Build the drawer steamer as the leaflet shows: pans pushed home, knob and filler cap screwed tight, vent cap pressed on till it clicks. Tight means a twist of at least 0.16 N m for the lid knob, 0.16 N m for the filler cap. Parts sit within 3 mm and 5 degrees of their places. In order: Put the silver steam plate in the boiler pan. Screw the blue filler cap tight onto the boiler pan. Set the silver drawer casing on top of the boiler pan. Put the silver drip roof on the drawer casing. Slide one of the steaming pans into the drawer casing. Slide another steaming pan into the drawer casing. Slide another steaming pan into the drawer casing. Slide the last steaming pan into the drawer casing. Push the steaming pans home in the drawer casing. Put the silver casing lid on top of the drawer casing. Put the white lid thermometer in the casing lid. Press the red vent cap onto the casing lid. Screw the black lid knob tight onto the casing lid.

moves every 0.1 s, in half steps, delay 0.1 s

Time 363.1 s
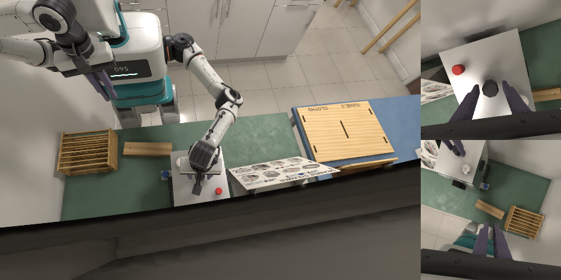C567 R428638343506600493405503467012e352591350 L502691292500600500401500489059e527655355

hold
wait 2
L502500500
hold
hold
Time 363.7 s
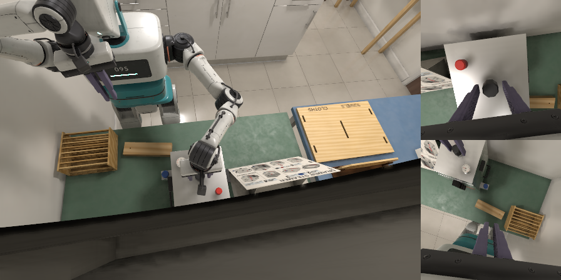C567 R428638343506600493405503467012e352591350 L502691292500600500401500483059e527655355

hold
L500500500500500500492
hold
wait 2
L500500500500500500492
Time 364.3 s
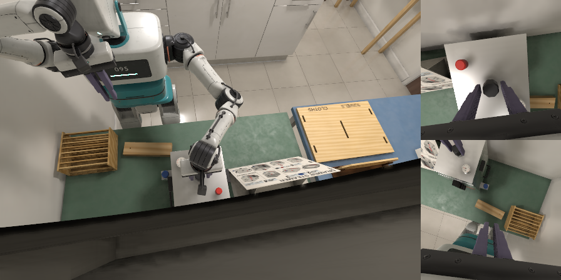C567 R428638343506600493405503467012e352591350 L502691292500600500401499483051e527655355

hold
L500500500500500500492
hold
L500500500500500500492
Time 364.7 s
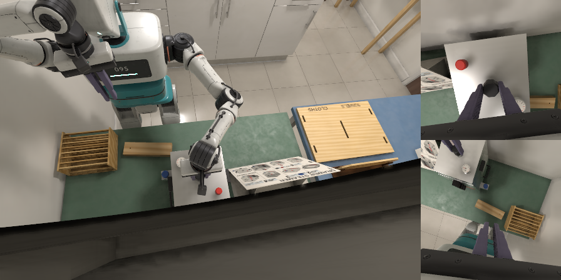C567 R428638343506600493405503467012e352591350 L502691292500600500401500483039e527655355

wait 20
L500500500500514500500
L500500500500546500500
L500500500500570500500
L500500500500576500500
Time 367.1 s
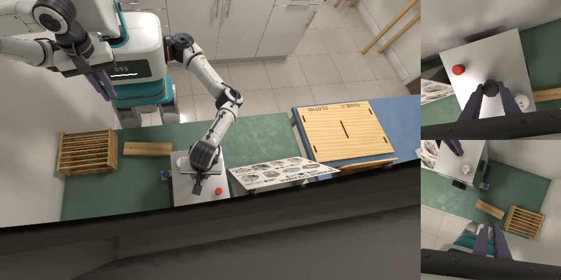C567 R428638343506600493405503467012e352591350 L502691292500600500401500514039e527655355

L500500500500576500500
L500500500500578500500
L498500500500578500500
L498500500500576500500
